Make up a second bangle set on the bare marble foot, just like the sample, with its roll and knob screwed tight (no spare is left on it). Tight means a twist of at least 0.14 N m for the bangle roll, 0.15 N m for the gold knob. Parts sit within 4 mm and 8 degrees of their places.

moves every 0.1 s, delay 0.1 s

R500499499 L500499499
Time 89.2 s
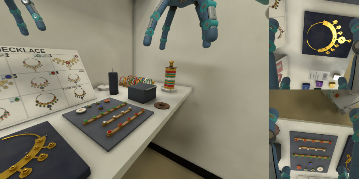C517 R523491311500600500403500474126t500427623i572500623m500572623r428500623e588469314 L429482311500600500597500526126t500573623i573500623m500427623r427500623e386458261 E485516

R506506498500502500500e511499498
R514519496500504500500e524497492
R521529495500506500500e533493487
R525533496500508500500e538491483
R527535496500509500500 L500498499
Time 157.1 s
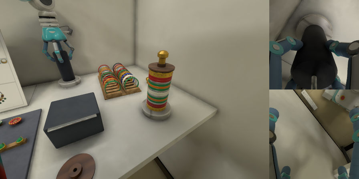C532 R593523243500600500438500578126t500427623i572500623m500572623r428500623e631476182 L414533374500600500590500543050t500531622i531500622m500467622r468500622e382455313 E534531

hold
L500499500m500524491
L500501500
L500503500500503500500
L500503500500522500500
L500503500500541500500
L499503500500550500500
L499503500500552500500
L499504501500552500500
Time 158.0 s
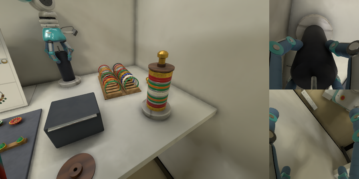C532 R593523243500600500438500578126t500427623i572500623m500572623r428500623e631476182 L414533374500600500599500484050t500531622i531500622m500468622r468500622e382456313 E534531

L499503501500552500500
L499503501500552500500
L499503501500552500500
L500503501500552500500e502499502
L500504501500553500500
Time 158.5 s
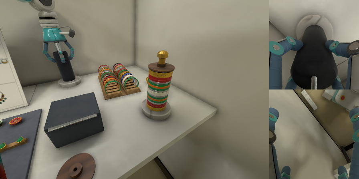C532 R593523243500600500438500578126t500427623i572500623m500572623r428500623e631476182 L414534374500600500543500410050t500532622i531500622m500468622r468500622e382456314 E534531

L500503501500553500500
L500503501500548501500
L500503501500530500500
L500503501500512500500
hold
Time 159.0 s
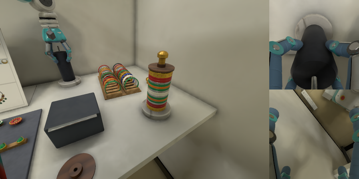C532 R593523243500600500438500578126t500427623i572500623m500572623r428500623e631476182 L414534374500600500469500405050t500532622i531500622m500468622r468500622e382456314 E534531

hold
L500502501t500488496i482500494m499518494r519500494
L500500501t500496499i494500499m500506499r507500499
L500499501t500501500i501500500m500499500r499500500
L500498500500496500500t500502500i502500500m500498500r498500500
L500498500500478500500t500503500i503500500m500497500r497500500
L500498501500459500500t500504500i503500500m500496500r496500500
L500498500500451500500t500507500i508500500m500493500r493500500
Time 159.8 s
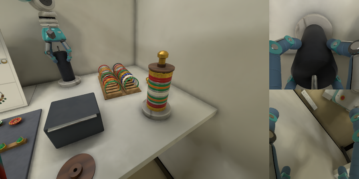C532 R593523243500600500438500578126t500427623i572500623m500572623r428500623e631476182 L414533374500600500482500402056t500535622i535500622m500465622r465500623e382456313 E534531

L500499499500449500500t500506500
L500499499500449500500t500504501i505500501m500496501
L500498500500449500500m500498501
L500498500500449500500
L500498499500449500500
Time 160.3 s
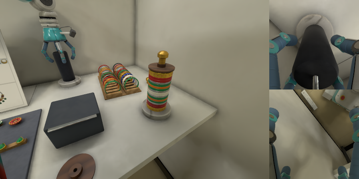C532 R593523243500600500438500578126t500427623i572500623m500572623r428500623e631476182 L414533374500600500577500436070t500542623i542500623m500458623r459500623e382456313 E534531

L500498499501448500500
L500498499501448500500
L499498499500449500500e501497500
L499498499500453500500
L500498500500470500500
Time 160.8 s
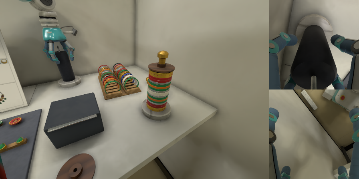C532 R593523243500600500438500578126t500427623i572500623m500572623r428500623e631476182 L414533374500600500598500518070t500542623i542500623m500458623r459500623e382456313 E534531

hold
hold
hold
Lt500492500i491500500m500508500r508500501
L499498500t500488500i488500500m500512500r512500501
Lt500488500i488500500m500512500r512500500
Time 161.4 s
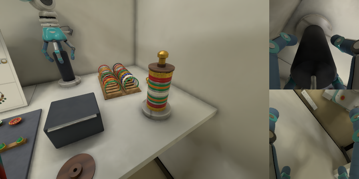C532 R593523243500600500438500578126t500427623i572500623m500572623r428500623e631476182 L414533374500600499590500543063t500538623i538500624m500462623r462500623e382455313 E534531

Lt500497499i495500499m500505499r504500499
L499498500t500494497i490500496m500512496r512500496
Lt500486495i480500492m500522492r522500492
Lt500482493i476500490m500526489r527500489
Lt500483494
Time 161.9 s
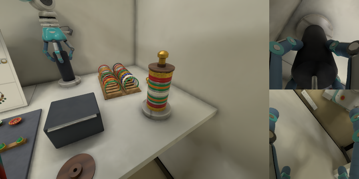C532 R593523243500600500438500578126t500427623i572500623m500572623r428500623e631476182 L414533374500600499590500543050t500531622i531500622m500468623r467500623e382456313 E534531

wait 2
L499499499
L499501499
L499502499501511500500
L499503500500532500500
L499503500500547500500
L500503500500551500500
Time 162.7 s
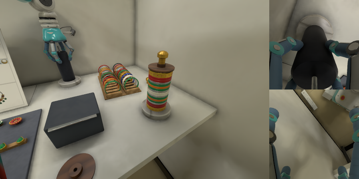C532 R593523243500600500438500578126t500427623i572500623m500572623r428500623e631476182 L414534374500600500600500504050t500531622i531500622m500468622r467500623e382456314 E534531

L500503500500552500500
L499503500500552501500
L499503500500552501500
L499503500499552500500
L499503501499552500500
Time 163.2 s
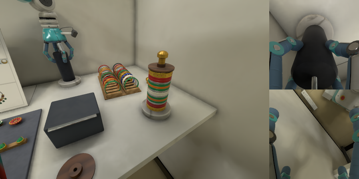C532 R593523243500600500438500578126t500427623i572500623m500572623r428500623e631476182 L414534374500600500567500426050t500531622i531500622m500468622r467500623e382456313 E534531

L499503501500552500500e501500501
L499503501500552500500
L499503501500552500500m499524491r525500490
L499503501500541500500
L500503501500520500500
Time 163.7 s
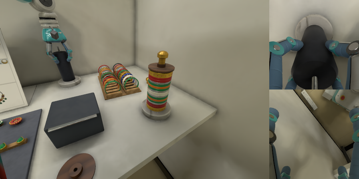C532 R593523243500600500438500578126t500427623i572500623m500572623r428500623e631476182 L413534374500600500474500404050t500531622i531500622m500468622r467500622e382456314 E534531

L501503501500506500500m499524491
Lm499524491
Lm499524491
L501502500t500491497i488500496m499513496r513500496
L502501500t500499500i499500500m500501500r501500500
L502499500t500501500i501500500m500499500r499500500
L502497500t500503500i502500500m500498500r498500500
L502497500500491500500t500503500i504500500m500497500r497500500
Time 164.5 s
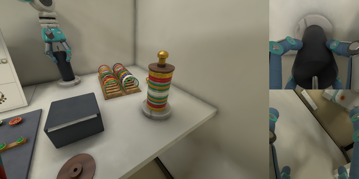C532 R593523243500600500438500578126t500427623i572500623m500572623r428500623e631476182 L414533374499600500469500405055t500534623i533500622m500466623r464500623e382456313 E534531

L501497499500473500500t500507500i508500500m500493500r493500500
L500498498500460500500t500507500i508500500m500493500r493500500
L498498498500456500500r494500500
L499498499500465500500r498500500
L499499500500483500500
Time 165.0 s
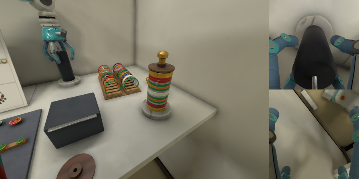C532 R593523243500600500438500578126t500427623i572500623m500572623r428500623e631476182 L414533374500600500532500405069t500542623i541500622m500459623r457500623e382456313 E534531

L500499500i501500501m500499501
Li501500501
L500498499r501500500
Lt500492500i491500500m500509500r508500500
L499498499t500488500i488500500m500512500r512500500
Lt500488500i488500500m500512500r512500500
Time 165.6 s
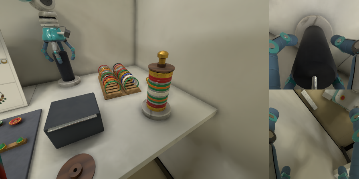C532 R593523243500600500438500578126t500427623i572500623m500572623r428500623e631476182 L414533374499600500535500406063t500538623i538500623m500462623r461500623e382456313 E534531

Lt500499500i498500499m500503499r502500500
Lt500497498i492500497m500511496r509500497
Lt500490496i482500493m500521492r519500493
Lt500484494i476500490m500527489r525500490
Lt500486495m500526490
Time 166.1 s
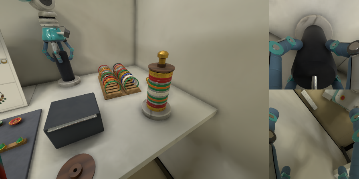C532 R593523243500600500438500578126t500427623i572500623m500572623r428500623e631476182 L414533374499600500535500406051t500531622i531500622m500466623r466500622e382456313 E534531

Lr524500491
L499498499
L499500499
L499502499
L499503499500506500500
L499503499500517500500
L499503500500518500500
L500503500500510499500
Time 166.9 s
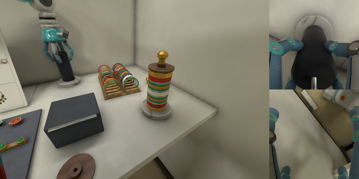C532 R593523243500600500438500578126t500427623i572500623m500572623r428500623e631476182 L413534374499600500522500402051t500531622i531500622m500466622r466500622e382457313 E534531

hold
hold
L500496499
L500487499
L503471498500502500500
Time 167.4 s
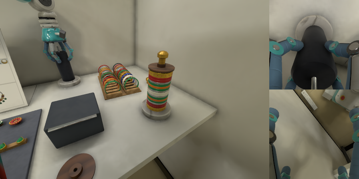C532 R593523243500600500438500578126t500427623i572500623m500572623r428500623e631476181 L413533373500600500517500401051t500531622i530500622m500466623r466500622e381456312 E534531

L507454497
L511444495
L515444496i479499492m499526490r525499491
L525454497
L536466498e512499512
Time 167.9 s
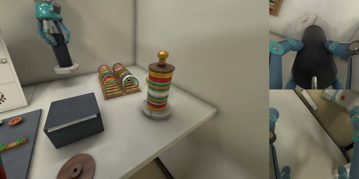C532 R593523243500600500438500578126t500427623i572500623m500572623r428500623e631476182 L418512372500600500516500401051t500531622i531500622m500466623r466500622e381451310 E534531

L542479498e517500517
L545489497
L547495496
L548497496
L549497496
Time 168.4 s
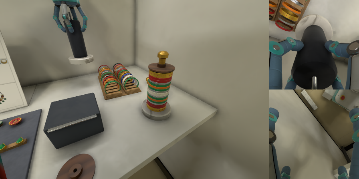C532 R593523243500600500438500578126t500427623i572500623m500572623r428500623e631476181 L441503371500600500516500401051t500531622i531500622m500466623r466500622e390453319 E534531

L549498495
L548496496
L548496496e534503517
L548495496e536500515
L549494497
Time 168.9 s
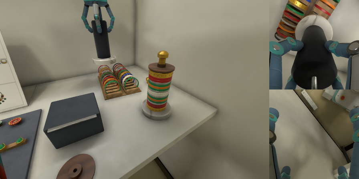C532 R593523243500600500438500578126t500427623i572500623m500572623r428500623e631476181 L471504369500600500516500401051t500531622i531500622m500466623r466500622e411456332 E534531

L549493497
L550494496i478499492m499526490r525499491
L548495495i479499492m499526490r525499491
L547495494i479499492m499526490r525499491
L546495492i479499492m499526490r525499491
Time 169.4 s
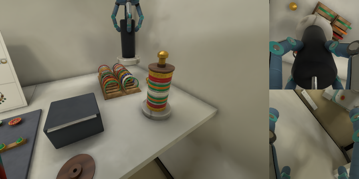C532 R593523243500600500438500578126t500427623i572500623m500572623r428500623e631476181 L498503368500600499516499401051t500531622i531500622m500466623r466500622e435458337 E534531

L546496489i479499492m499526490r525499491
L545497486i479499492m498526490r525499491
L544497484i479498492m498526490r525498491
L539497481i479498492m498526490r525498491
L534498477i479498492m498526490r525498491
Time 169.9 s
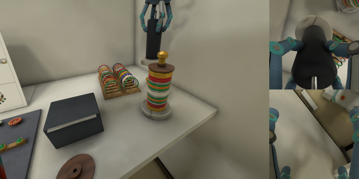C532 R593523243500600500438500578126t500427623i572500623m500572623r428500623e631476181 L523503362500600499516500401051t500531622i531500622m500466623r466500622e458458335 E534531

L529499473i479498492m498526490r525498491
L525500469i479498492m498526490r525498491
L522499467i479498492m498526490r525498491
L520498466i479498492m498526490r525498491
L520498464t500487496i479498492m498526490r525498491
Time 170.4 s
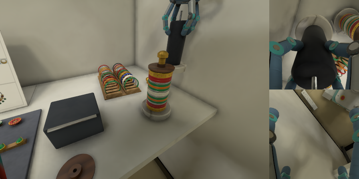C532 R593523243500600500438500578126t500427623i572500623m500572623r428500623e631476181 L537505348500600500516500401051t500531622i531500622m500466623r466500622e467459332 E534531

L520498463i479498492m498526490r525498491
L519500464i479498492m498526490r525498491
L516506466i479498492m498526490r525498491
L511520473i479498492m498526490r525498490
L506533481i479498492m498526490r525498490
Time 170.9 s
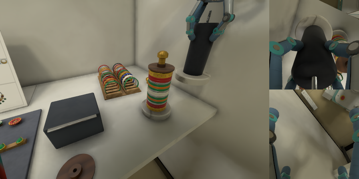C532 R593523243500600500438500578126t500427623i572500623m500572623r428500623e631476182 L548507329500600500516500401051t500531622i531500622m500466623r466500622e476460328 E534531

L500539490i479498492m498526490r525498490
L497537496i479498492m498526490r525498491
L497528499i479498492m498526490r525498491
L499518498i479498492m498526490r525498490
L500507498i479498492m498526490r525498490
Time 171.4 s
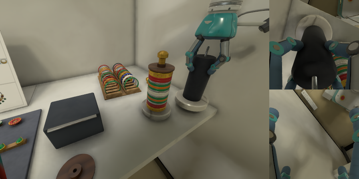C532 R593523243500600500438500578126t500427623i572500623m500572623r428500623e631476181 L549528324500600500516500401051t500531622i531500622m500466623r466500622e477471328 E534531

Li479498492m497526490r525498490
Li479498492m497526490r525498491
Li479498492m497526490r525498491
Li479497492m497526490r525497490
Li479497492m497526490r525497490
Li479497492m497526490r525497490
L498496499i479497492m497526490r525497490
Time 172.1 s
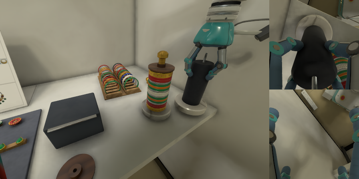C532 R593523243500600500438500578126t500427623i572500623m500572623r428500623e631476181 L549530324500600500516500401051t500531622i531500622m500466623r466500622e477472328 E534531

Li479497492m497526490r525497490
Li479497492m497526490r525497490
Li479497492m497526490r525497490
Li479497492m497526490r525497490
L500498499i479497492m497526490r525497490
L500501499i479497492m497526490r525497490
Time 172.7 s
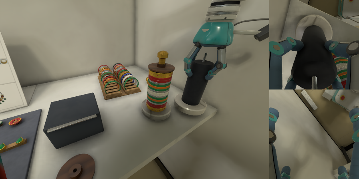C532 R593523243500600500438500578126t500427623i572500623m500572623r428500623e631476181 L549530324500600500516500401051t500531622i531500622m500466623r466500622e477472328 E534531

L500504499i479497492m497526490r525497490
L500504500i479497492m497526490r525497490
L499502500i479497492m497526490r525497490
L499499499500500500500i479497492m497526489r525497490
Li479497492m497526489r525497490
